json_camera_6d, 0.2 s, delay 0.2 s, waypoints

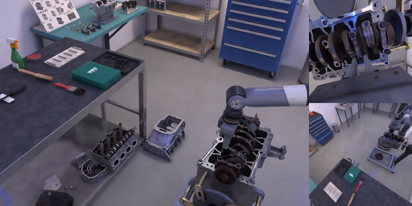R 288 160 1213, -1 80 60, -48 52 -71, 22. Base. Camera 1864, 2 -80 -60
{"arm": {"position": [0.288, 0.160, 1.213], "rotation": [0.879, 0.292, -0.376, -0.476, 0.520, -0.709], "gripper": 0.022}, "base": [0.000, 0.000, 0.000]}

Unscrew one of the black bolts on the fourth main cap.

{"arm": {"position": [0.288, 0.161, 1.213], "rotation": [0.200, 0.584, -0.787, -0.980, 0.111, -0.167], "gripper": 0.022}, "base": [0.000, 0.000, 0.000]}
